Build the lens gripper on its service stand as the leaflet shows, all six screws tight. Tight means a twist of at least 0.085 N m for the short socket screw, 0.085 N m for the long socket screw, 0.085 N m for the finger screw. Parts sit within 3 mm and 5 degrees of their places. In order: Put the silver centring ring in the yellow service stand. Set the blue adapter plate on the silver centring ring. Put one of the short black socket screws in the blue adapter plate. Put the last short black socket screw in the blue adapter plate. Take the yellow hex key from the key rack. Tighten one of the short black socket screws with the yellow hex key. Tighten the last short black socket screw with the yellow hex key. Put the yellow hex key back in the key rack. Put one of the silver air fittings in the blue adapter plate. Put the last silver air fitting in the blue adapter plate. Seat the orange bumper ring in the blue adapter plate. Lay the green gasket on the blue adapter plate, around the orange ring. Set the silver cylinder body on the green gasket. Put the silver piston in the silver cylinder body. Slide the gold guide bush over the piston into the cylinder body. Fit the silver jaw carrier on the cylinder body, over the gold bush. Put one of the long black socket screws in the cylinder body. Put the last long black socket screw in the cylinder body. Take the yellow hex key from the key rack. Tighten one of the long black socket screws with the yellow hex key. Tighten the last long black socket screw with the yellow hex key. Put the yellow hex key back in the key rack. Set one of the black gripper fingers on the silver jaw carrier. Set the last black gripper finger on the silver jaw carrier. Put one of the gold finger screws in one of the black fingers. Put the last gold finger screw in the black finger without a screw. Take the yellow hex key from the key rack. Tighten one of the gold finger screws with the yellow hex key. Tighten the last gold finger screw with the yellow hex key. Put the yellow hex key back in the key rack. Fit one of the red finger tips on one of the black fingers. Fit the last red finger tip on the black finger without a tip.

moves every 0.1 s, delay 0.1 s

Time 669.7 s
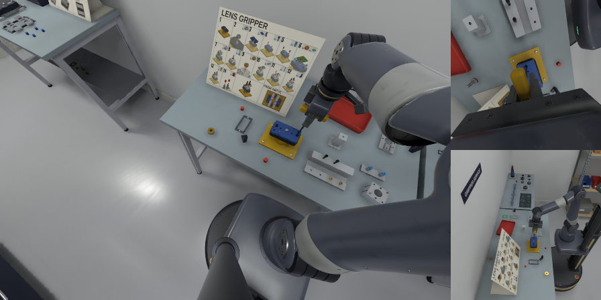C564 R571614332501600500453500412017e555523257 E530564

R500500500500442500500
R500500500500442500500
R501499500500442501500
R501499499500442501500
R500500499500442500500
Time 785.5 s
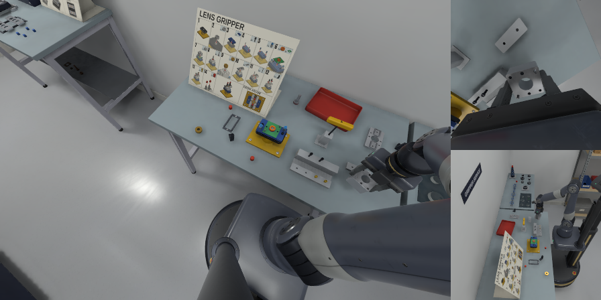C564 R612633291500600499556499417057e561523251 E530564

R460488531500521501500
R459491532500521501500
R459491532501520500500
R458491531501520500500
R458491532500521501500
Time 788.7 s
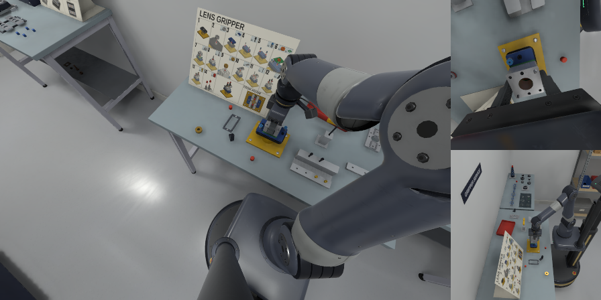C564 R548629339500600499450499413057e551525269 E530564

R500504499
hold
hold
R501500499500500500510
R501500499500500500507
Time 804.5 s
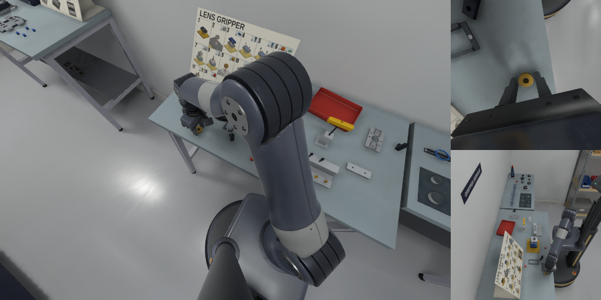C564 R476651349500600500450500413032e517545292 E530564

R501500499500500500493
R501499499
R501499499500500500493
R500494500
R500485500
R507475499
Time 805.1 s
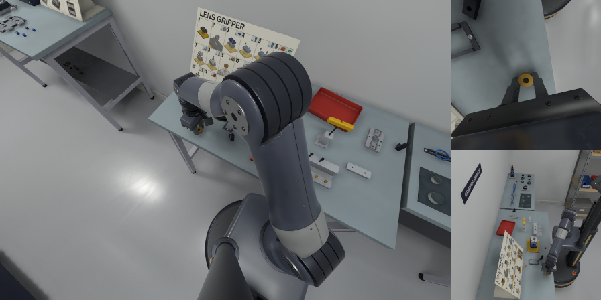C564 R476650349500600500450500413029e517544292 E530564

R518467497
R529465495
R538469494
R543474494
R544478494
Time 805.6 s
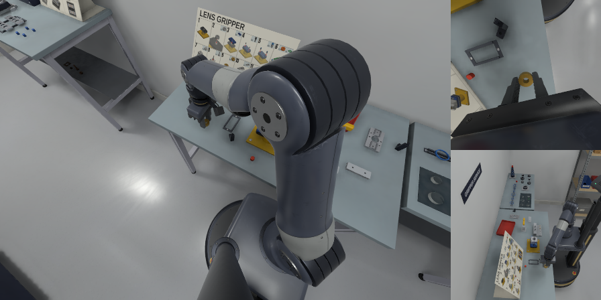C564 R488634347499600500450500413029e527536284 E530564

R545479494
R546479494
R546480493
R546480493
R545480493
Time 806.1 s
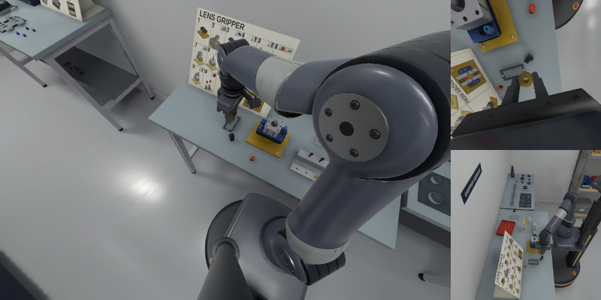C564 R512623344499600500450500413029e540528274 E530564

R545480494
R546481494
R547482494499501500500
R544488494
R540497494
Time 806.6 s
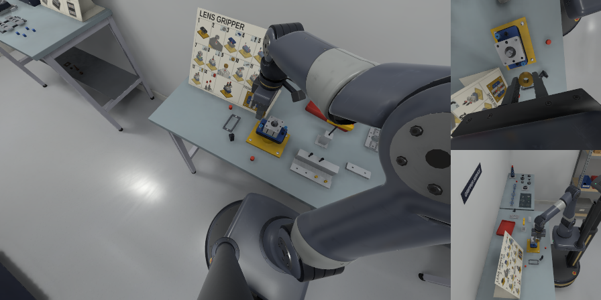C564 R536613341499600500449499414029e549524264 E530564

R529505495
R513509498
R503509499
R500506500
hold
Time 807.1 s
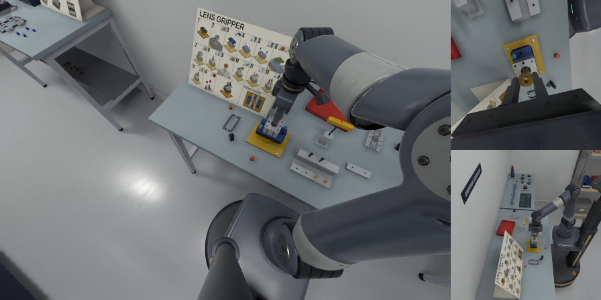C564 R549615339499600499449499414029e551524262 E530564

R500501499
hold
hold
hold
R501500499
R501503499
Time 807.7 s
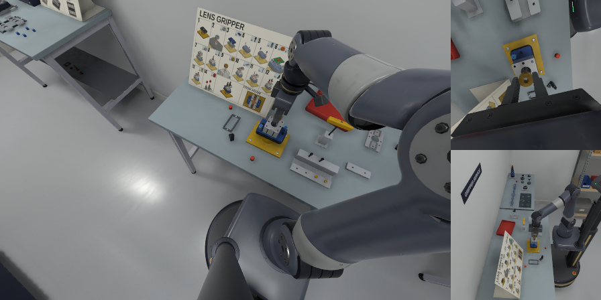C564 R548616339499600499449499414029e551524263 E530564

R501505499
R500505499
R500505499
R500505499
R501505499
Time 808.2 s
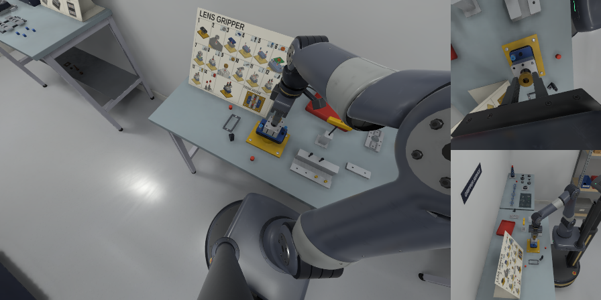C564 R548619339499600499449499414029e551524264 E530564

R501504499
R501505499
R500505499
R500505499
R501505500
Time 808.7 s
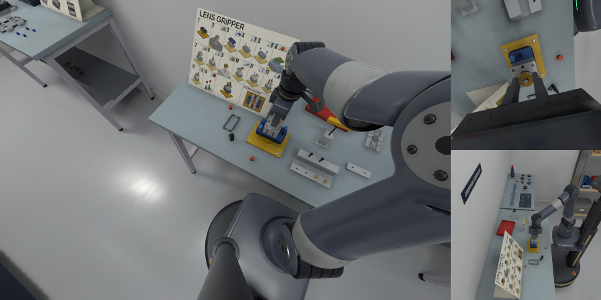C564 R548622339499600499449499414029e551524265 E530564

R501505500
R500505499
R500505499
hold
hold
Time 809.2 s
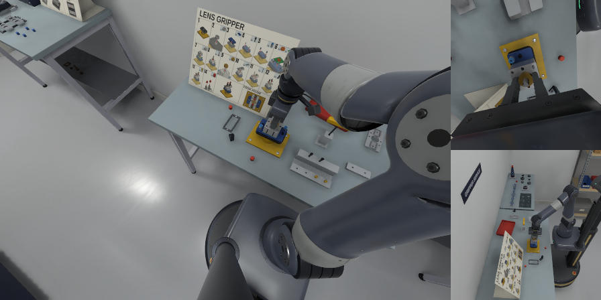C564 R548625339499600499449499414029e551525267 E530564

R501500499500500500510
R501500499500500500508
hold
hold
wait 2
R500486499500500500533
